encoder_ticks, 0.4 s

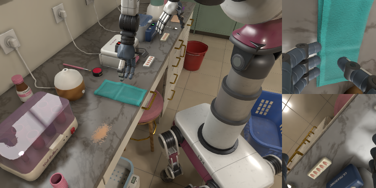R joints 107 -15 26 69 -32 -43 -44, 549 17 915, 0 0 -100, 0 100 0, 126, tips 0 -75 145, 23 74 147, 0 74 147, -23 74 147. L joints 109 6 -8 112 -46 -14 -7, 338 371 841, -24 24 -94, -68 65 34, 26, tips 0 23 145, 23 -21 147, 0 -21 147, -23 -21 147. Torso joints 310. Camera -343 584 1403, 66 -29 -69, -40 -92 0
3262,1880,2346,2827,1689,1557,1545,126,0,-75,145,23,74,147,0,74,147,-23,74,147,3290,2112,1952,3318,1526,1894,1973,26,0,23,145,23,-21,147,0,-21,147,-23,-21,147,310

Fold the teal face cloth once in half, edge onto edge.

3262,1879,2346,2827,1689,1556,1545,126,0,-75,145,23,74,147,0,74,147,-23,74,147,3337,2092,1886,3418,1457,2066,1926,26,0,22,145,23,-21,147,0,-21,147,-23,-21,147,310
